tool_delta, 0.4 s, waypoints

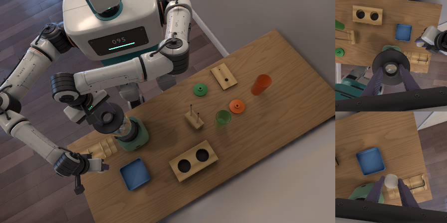R -402 899 39, 0 100 0, -100 0 -7, 44. L -311 695 216, 0 100 0, -72 0 -70, 52. Base. Camera 1067, -11 95 31, 99 11 0

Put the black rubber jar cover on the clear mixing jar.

R500500500500500500490 L501499502500500500490 B500500500
